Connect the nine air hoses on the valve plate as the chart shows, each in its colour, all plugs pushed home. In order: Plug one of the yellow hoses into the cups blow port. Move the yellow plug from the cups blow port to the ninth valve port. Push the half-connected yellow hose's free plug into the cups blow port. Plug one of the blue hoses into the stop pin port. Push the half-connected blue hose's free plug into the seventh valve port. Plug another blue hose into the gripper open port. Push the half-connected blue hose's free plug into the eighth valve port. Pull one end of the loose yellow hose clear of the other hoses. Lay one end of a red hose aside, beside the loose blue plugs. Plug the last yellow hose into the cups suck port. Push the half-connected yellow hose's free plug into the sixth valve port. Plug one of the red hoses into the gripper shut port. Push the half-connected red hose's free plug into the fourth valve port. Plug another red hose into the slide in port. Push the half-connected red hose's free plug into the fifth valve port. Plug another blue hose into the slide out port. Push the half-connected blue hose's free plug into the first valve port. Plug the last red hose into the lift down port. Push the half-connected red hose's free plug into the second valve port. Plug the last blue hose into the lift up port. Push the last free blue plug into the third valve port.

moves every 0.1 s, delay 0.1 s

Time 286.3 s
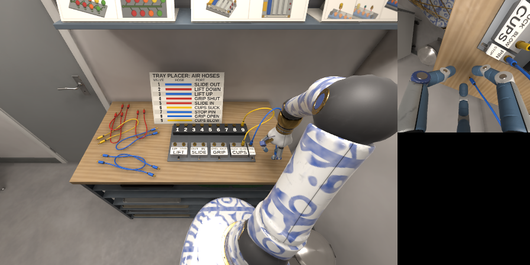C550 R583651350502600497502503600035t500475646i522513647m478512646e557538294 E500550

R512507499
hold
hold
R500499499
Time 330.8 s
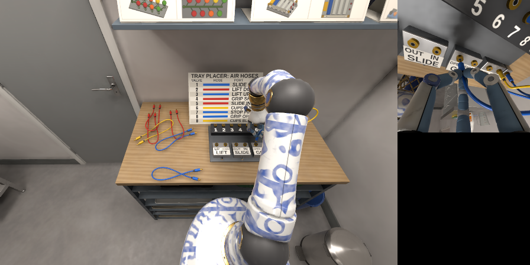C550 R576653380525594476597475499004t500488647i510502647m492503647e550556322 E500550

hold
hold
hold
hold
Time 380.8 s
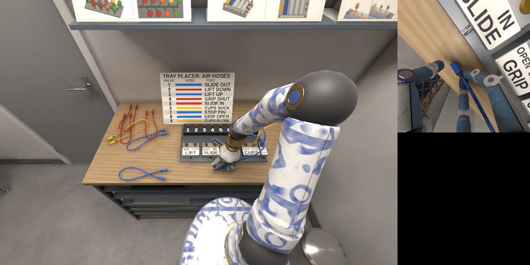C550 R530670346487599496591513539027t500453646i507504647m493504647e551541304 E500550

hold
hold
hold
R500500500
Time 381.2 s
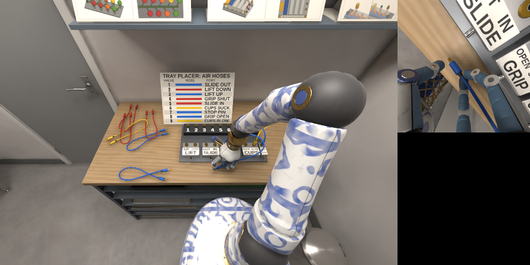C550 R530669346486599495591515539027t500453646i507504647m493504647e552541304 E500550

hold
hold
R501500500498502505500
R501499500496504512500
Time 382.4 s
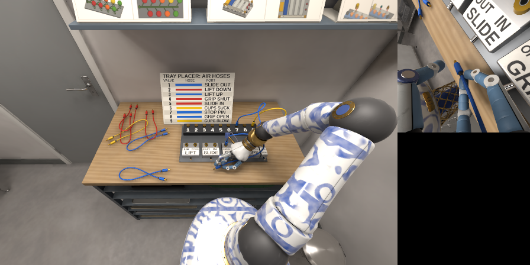C550 R530669347438577482573564524027t500453646i507504647m493504647e583559307 E500550

hold
hold
hold
hold
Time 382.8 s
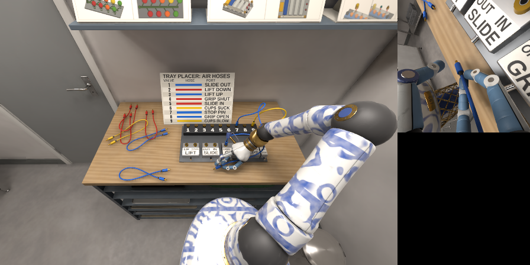C550 R530669346437576481572565524027t500453646i507504647m493504647e583559308 E500550

R500500500
Rt500510501
Rt500504503
Rt500504503
Rt500505503
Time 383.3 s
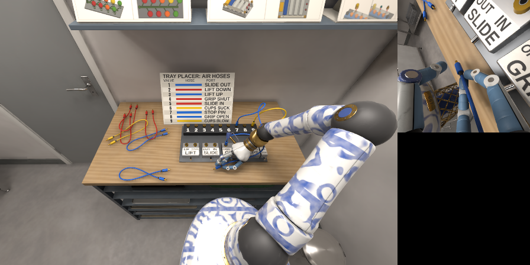C550 R530669346437576481572565524023t500459648i507504647m493504647e584559308 E500550

hold
Rt500508501
Rt500510500
Rt500510500
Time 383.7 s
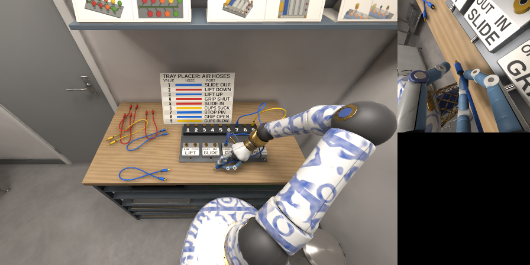C550 R530669346437576481572565524019t500465651i507504647m493504647e584559308 E500550

Rt500511499
Rt500511498
Rt500511498
Rt500511498
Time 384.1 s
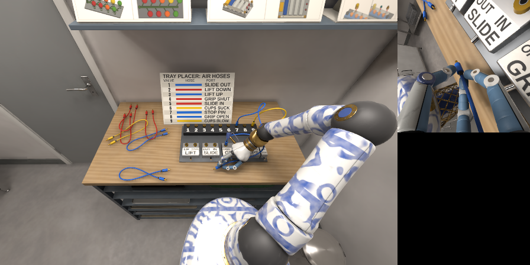C550 R530669346437576481572565524010t500479649i507504647m493504647e584559308 E500550

Rt500510498
Rt500511497
Rt500512495i499498500m501499499
Rt500514493i499497499m501497498
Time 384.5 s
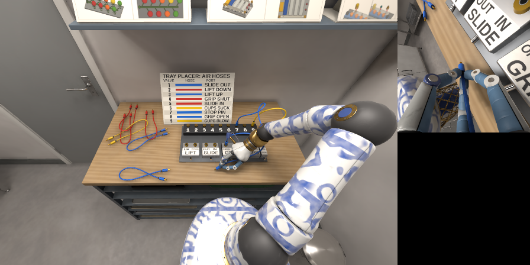C550 R530669346437576481572565524004t500488648i507506647m493506647e584559308 E500550

Rt500514492i499494499m501495498
Ri498492498m501493497
Rt500512492i498490497m502491497
Rt500511493i496489495m504489496
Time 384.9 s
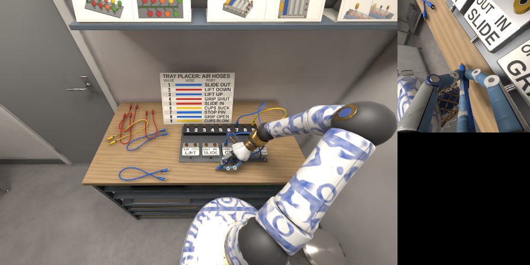C550 R530669346437576481572565524004t500492646i509505648m491505647e584559308 E500550

hold
Rt500491505i495505499m505504500
Rt500492505m505506500
Rt500493504m504505500
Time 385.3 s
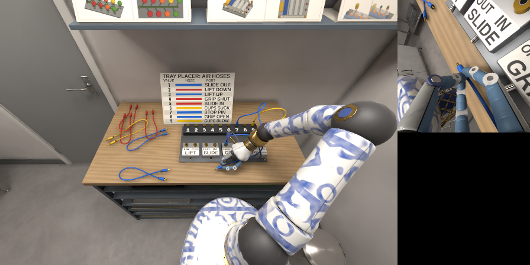C550 R530669346437576481572565524000t500496643i511501647m490501647e584559308 E500550

Ri497502499m503501499
hold
Ri500499500
hold
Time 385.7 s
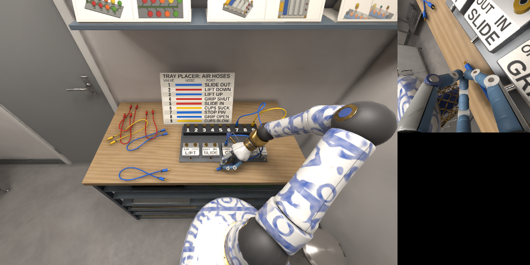C550 R530669346437576481572565524002t500490647i508504647m493504647e584559308 E500550

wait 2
R500499500501500498500i501500500m499500500
R500498499504500489500t500495500i505503500m494503500
R499496497506500479500t500489500i510506500m490506500
R499495496508499474500t500488500i511507500m489507500
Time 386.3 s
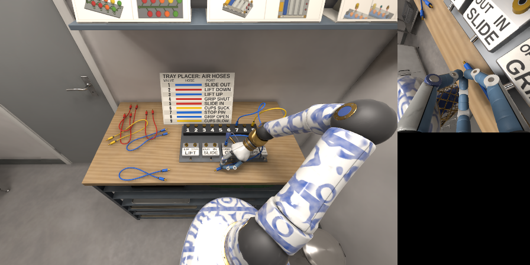C550 R530669346446582484578557526007t500488647i510505647m490505647e575552306 E500550

R499495496509499472500t500491500i509505500
R500495496508499472500m495503500
R499494496508500473500
R499495497507500478500
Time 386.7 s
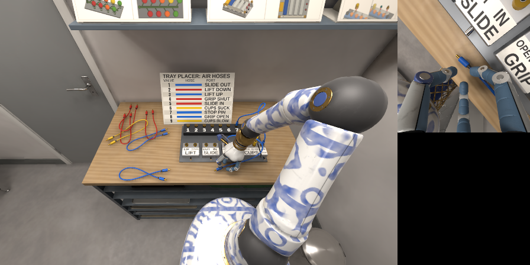C550 R531667345482598495593519532029t500477647i519511647m481511647e551539300 E500550

R499497498505499484500
R500498499503499491500
R500499499501500496500
hold
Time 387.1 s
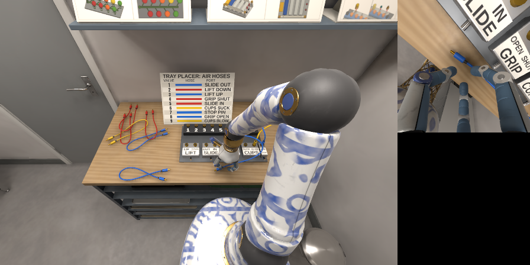C550 R531666344501600501595499533030t500477647i520511647m480512647e542537298 E500550

hold
Rt500488500i497498500m503498500
Rt500478500
Rt500478500
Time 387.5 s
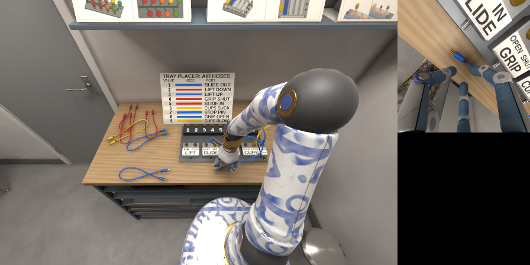C550 R531666344501600501595498532032t500471647i519511647m481511647e542537298 E500550

hold
Ri499500500
hold
hold
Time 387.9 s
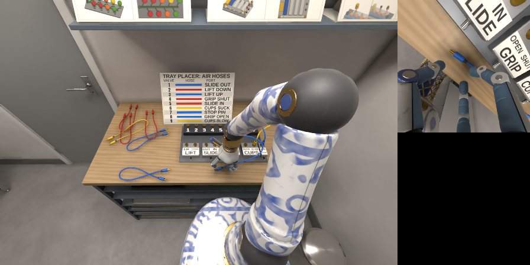C550 R531666344501600501595498532041t500453647i517510647m483510647e542537298 E500550

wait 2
R500514509500500502500
R500525516499500504500
R500520513
R500507504
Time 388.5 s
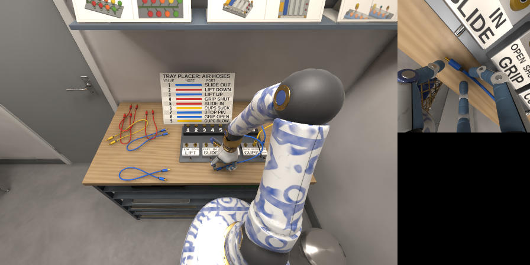C550 R531673348498600499595502532041t500453647i517510647m483510647e544542306 E500550

hold
hold
R500501500
R500507500
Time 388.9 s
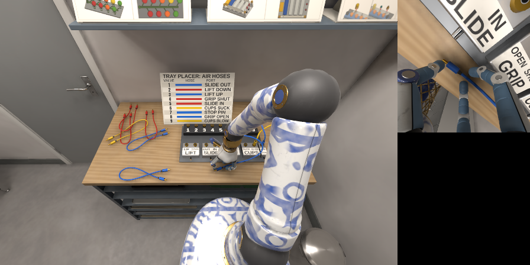C550 R531673348498600500595502532041t500453647i517510647m483510647e544542306 E500550

R500512499
R500511500
R500506500
R500503500
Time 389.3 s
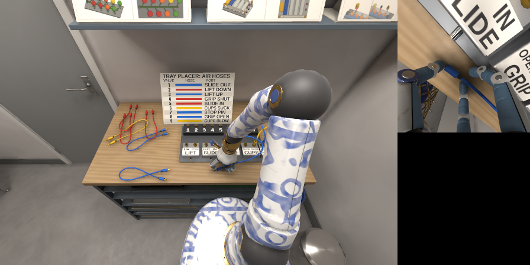C550 R531677348498600500595502532041t500453647i517510647m483510647e544544310 E500550

R500501500
hold
hold
Rt500500501
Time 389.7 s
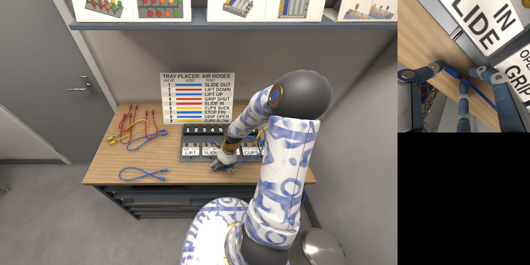C550 R531677348497600500595502532041t500453646i516510647m483510647e544544310 E500550

hold
hold
Ri497498500m503498500
hold
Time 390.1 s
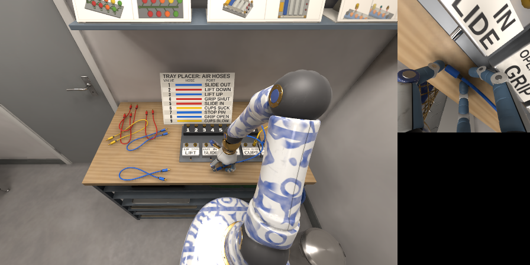C550 R531677348497600500595503532040t500453647i516509647m483509647e545544310 E500550

Rt500500499
Ri497498500m503498500
Ri497498500m503498500
Ri497498500m503498500
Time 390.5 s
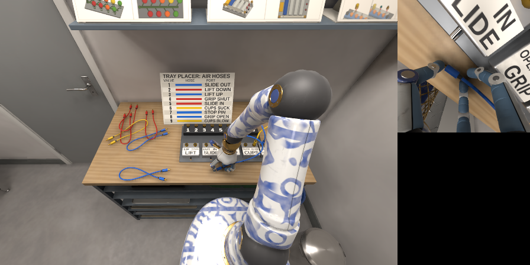C550 R531677348497600500595502532035t500453646i513507647m487507647e544544310 E500550

Rt500501500i497498500m503498500
Rt500501501i497498500m503498500
Rt500502501i497498500m503498500
Rt500502502i497498500m504498500
